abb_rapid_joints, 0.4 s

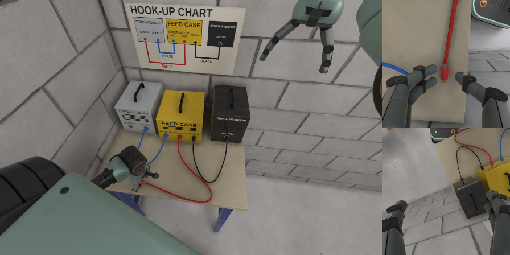R joints 109 -22 4 8 -111 -66, 623 5 1372, 0 0 -100, 0 100 0, 126, tips 0 -75 146, 12 74 147, -12 74 147. L joints -28 33 120 19 -87 29, 293 379 873, 6 16 -99, -97 -22 -9, 28, tips 0 23 145, 12 -22 146, -12 -22 146. Torso joints 846. Base. Camera 121 39 1603, 57 31 -76, 47 -88 0
T_ROB_R: MoveAbsJ [109.1,-22.2,3.7,7.6,-111.5,-66.1], vmax, fine, tool0;
T_ROB_R: g_MoveTo 126.1;
T_ROB_R: Set_thumb [0.0,-74.9,145.6];
T_ROB_R: Set_index [11.5,73.6,146.7];
T_ROB_R: Set_middle [-11.5,73.6,146.7];
T_ROB_L: MoveAbsJ [-27.6,32.6,119.5,18.9,-87.2,28.9], vmax, fine, tool0;
T_ROB_L: g_MoveTo 28.4;
T_ROB_L: Set_thumb [0.0,23.1,145.4];
T_ROB_L: Set_index [11.5,-22.3,146.5];
T_ROB_L: Set_middle [-11.5,-22.4,146.5];
Set_torso [845.9];
Set_base [0.0,0.0,0.0];

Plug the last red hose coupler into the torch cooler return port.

T_ROB_R: MoveAbsJ [109.4,-22.2,3.1,7.7,-111.2,-66.1], vmax, fine, tool0;
T_ROB_L: MoveAbsJ [-26.2,31.1,113.2,17.8,-83.3,26.9], vmax, fine, tool0;
T_ROB_L: g_MoveTo 28.6;
T_ROB_L: Set_thumb [0.0,23.3,145.4];
T_ROB_L: Set_index [11.5,-22.2,146.4];
T_ROB_L: Set_middle [-11.5,-22.3,146.4];
Set_base [-0.2,-0.1,0.0];
